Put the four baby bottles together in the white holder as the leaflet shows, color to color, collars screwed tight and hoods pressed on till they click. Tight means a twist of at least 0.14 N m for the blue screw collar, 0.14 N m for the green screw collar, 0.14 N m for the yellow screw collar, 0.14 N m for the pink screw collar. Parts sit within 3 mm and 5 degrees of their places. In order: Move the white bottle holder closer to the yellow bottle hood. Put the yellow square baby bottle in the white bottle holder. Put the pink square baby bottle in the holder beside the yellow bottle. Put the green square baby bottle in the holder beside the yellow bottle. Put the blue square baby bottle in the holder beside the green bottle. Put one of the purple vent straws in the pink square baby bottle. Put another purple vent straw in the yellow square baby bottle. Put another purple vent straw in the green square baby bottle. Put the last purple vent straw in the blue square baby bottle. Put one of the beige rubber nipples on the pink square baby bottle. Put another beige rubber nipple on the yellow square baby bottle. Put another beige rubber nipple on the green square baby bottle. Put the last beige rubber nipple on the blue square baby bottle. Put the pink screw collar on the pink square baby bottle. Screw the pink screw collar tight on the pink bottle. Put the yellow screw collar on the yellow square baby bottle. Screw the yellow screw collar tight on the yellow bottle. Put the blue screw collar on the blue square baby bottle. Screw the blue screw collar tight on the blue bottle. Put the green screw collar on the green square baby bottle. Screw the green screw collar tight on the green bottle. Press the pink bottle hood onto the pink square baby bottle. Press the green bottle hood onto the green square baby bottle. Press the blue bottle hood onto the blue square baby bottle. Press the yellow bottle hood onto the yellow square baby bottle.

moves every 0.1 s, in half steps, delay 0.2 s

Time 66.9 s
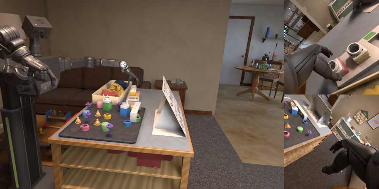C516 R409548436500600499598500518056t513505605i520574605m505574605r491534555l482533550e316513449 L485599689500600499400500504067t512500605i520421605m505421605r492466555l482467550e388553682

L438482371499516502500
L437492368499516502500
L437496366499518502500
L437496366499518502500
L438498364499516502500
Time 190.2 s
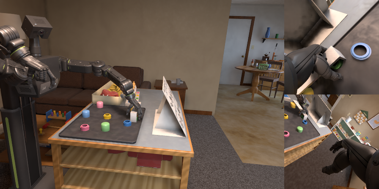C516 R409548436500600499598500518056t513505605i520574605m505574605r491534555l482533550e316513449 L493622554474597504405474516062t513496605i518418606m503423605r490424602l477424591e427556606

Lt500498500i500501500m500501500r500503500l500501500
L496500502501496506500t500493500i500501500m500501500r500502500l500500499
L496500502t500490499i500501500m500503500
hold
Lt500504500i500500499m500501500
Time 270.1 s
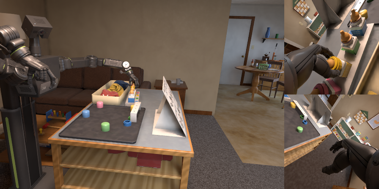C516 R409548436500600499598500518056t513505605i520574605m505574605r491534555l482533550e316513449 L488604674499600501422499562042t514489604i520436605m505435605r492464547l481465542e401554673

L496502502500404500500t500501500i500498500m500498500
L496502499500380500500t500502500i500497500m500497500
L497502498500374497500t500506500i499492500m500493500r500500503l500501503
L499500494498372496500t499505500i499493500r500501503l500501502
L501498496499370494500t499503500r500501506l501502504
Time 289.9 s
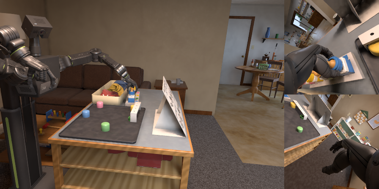C516 R409548436500600500598500518056t513505605i520574605m505574605r491534555l482533550e316513449 L487602627496599512404500472041t513489605i520436605m505435606r491464547l482465543e410538662

L499504502494500498500
hold
hold
hold
L497502500497512500500
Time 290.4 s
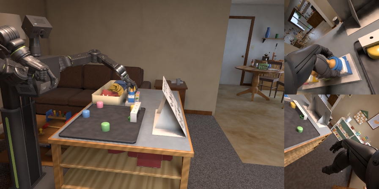C516 R409548436500600499598500518056t513505605i520574605m505574605r491534555l482533550e316513449 L487603627499600502404500472041t513489605i520436605m505435606r491464547l482465543e407540666

L497504500496532499500
L497506500497568500500e472508529
L497508500497602500500
L496506502497620500500t500477496i499509499m500512497
L498504503498626499500t501474494i499511498m500514496
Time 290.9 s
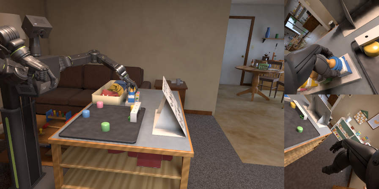C516 R409548436500600499598500518056t513505605i520574605m505574605r491534555l482533550e316513449 L487603627499600501401499488041t513489605i520436605m505435606r491464547l482465543e405541668

L498504503498628499500t501473494i499512498
L499504502497634498500
L497504500496640499500
L496504499496642499500t501476495i499511498m499513496e569538424
L494504498496612499500t500489499i499505500m500506499
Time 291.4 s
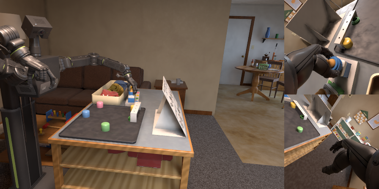C516 R409548436500600499598500518056t513505605i520574605m505574605r491534555l482533550e316513449 L487604627499600503427497569041t513489605i520436605m506435606r491464547l482465543e404548671

Lt499500500i499500500m501500500
L497504498497500500500t499501500i500499500m500499500
L497504500499440502500t500501500i500498500m500498500
L499502502500400500500t500501500i500497500m500497500e443470564
L498500503500380500500t500503500i500496500m500496500
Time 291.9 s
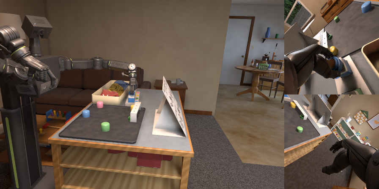C516 R410548436500600499598500518056t513505605i520574605m505574605r491534555l482533550e316513449 L487604627501600501480500598045t513492605i520435606m505434606r491464547l482465543e411553663

L497500500498376499500t500506500i500492500m500492500r500501504l500501503
L498500499497374498500t500504500m500494500r500501503
L498500499497376498500t500501500i500496500r500502506l501502505
L498500499497374498500r500500503l500500503
L500500500498374496500r500500503l500500502
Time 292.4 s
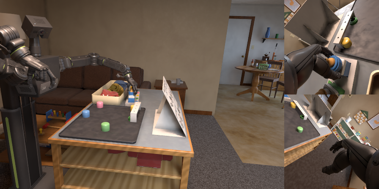C516 R409548436500600499598500518056t513505605i520574605m505574605r491534555l482533550e316513449 L487604628499600502418498557057t513496605i520426606m506426606r491465550l482466545e403546671

L502498501501372496500l500500501
L500498503501372496500r500500502l500500501
L500498503501374498500i500499500m500501500r500501502l501501502e555484432
L499498502501402498500t500494500i500505500m500507500
L499498502503440500500t500489500i500510500m500512500
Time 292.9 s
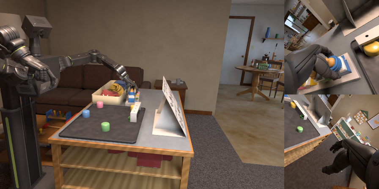C516 R409548436500600499598500518056t513505605i520574605m505574605r491534555l482533550e316513449 L487604628499600498407498463057t513496605i520426606m506425606r491465554l482467549e409540664

Lt500490500i500510500m500512500
Lt500496500m500502500
L496502502502526501500t501494499i499500499m499504498
L497502500500566500500t501483497i499504499m499508497r500500498l500500498e469500540
L497502500500602500500t502474494i499509498m499513496l501500498
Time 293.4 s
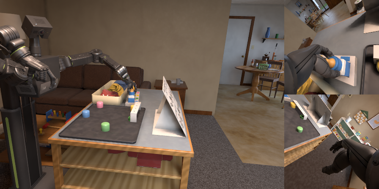C516 R409548436500600499598500518056t513505605i520574605m505574605r491534555l482533550e316513449 L487604628500600499425499433043t512490605i520434606m506433606r491466555l482468550e412539659

L497502500500620500500t501476495i499510499r500500497l501500498
L498502503498626499500t501474494i499513498m500516496l501500498e457514550
L499502502498628499500r500500498
L499502502498628496500t500475494r500500498l500500498
L499502502498628496500
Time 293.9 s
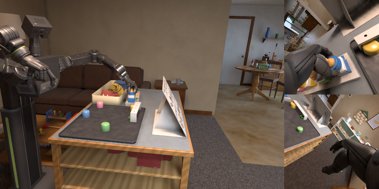C516 R409548436500600499598500518056t513505605i520574605m505574605r491534555l482533550e316513449 L487604627497600500400497501041t514487605i520434605m504433605r491466552l483468547e403541670

L500502503497628498500r500500498l500500498
L500502500497628498500
L500502500496628499500r500499498l500499498
L498502499496628499500t500477494i499511498m500514496r500500498
L497502498494600501500t500489499i500505500m500507499r500500499l501500500e562522426
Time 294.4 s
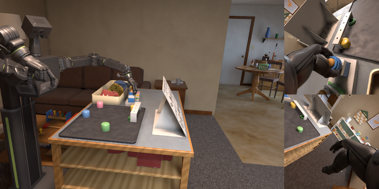C516 R409548436500600499598500518056t513505605i520574605m505574605r491534555l482533550e316513449 L487604628498600503439497579041t513487605i520434605m505434605r492467550l482468545e407551668

Lt500501500i500499500m500499500r500501501l500501501
L498502499497496500500
L500502500500440500500t500501500i500498500m500498500r500500501
L499502502501400498500t500501500i500497500m500497500e443470567
L497500500500382497500t500503500i500496500m500496500
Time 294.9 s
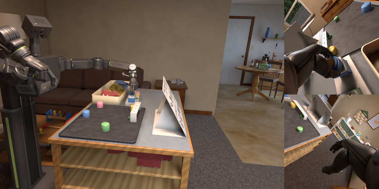C516 R410548436500600499598500518056t513505605i520574605m505574605r491534555l482533550e316513449 L487604627499600501480499598045t514490605i520433605m504433605r492467549l482468545e412553662

L497500500497376498500t500506500i500492500m500494500r500500502l501500501
L497498498497374498500t499505500i500495500l500499503
L497498498497376498500i500498500m501498500r500499504l500500504
L497498498498376496500t499500500e499464494
L498498499499374494500r500499503
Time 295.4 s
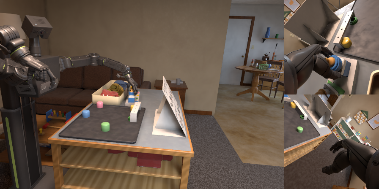C516 R409548436500600499598500518056t513505605i520574605m505574605r491534555l482533550e316513449 L487605628497600501413497550057t513496605i520425605m505426605r492467552l482467547e402544671

L502498501501372496500r500500502l500500501
L503498502501372496500e547482445
L502498501502374497500i500501500m500501500e556474427
L499498502504402498500t500494500i500507500m500507500
L499498502504440498500t500489500i500512500m500512500
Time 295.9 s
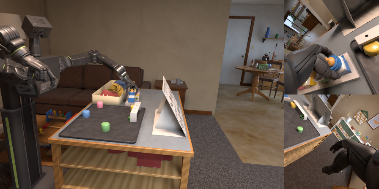C516 R409548436500600499598500518056t513505605i520574605m505574605r491534555l482533550e316513449 L487605628499600498407498463057t512495605i520426605m506426605r492466555l482468549e409540664

L498498503503472500500t500489500i500511500m500511500
L498500503t500499500i500502500m500501500
Lt501493499i499502499m500503498
Lt502482497i499506499m499507497r500500498l501499498
Lt503473494i499512498m499513496
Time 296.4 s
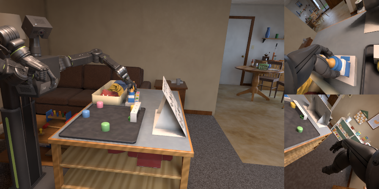C516 R409548436500600499598500518056t513505605i520574605m505574605r491534555l482533550e316513449 L487604628500600499426499433044t512491605i521435606m506434606r492466555l482468549e412539659

Lt502475495r500500497
Lt502474494i498514497m500515496l500500498
Lr500500498
L497502500500512500500t502475494i498513498m500514497r500500498l500500498
L497502500500548500500t502481497i499509499m500510498r500500498l500499498
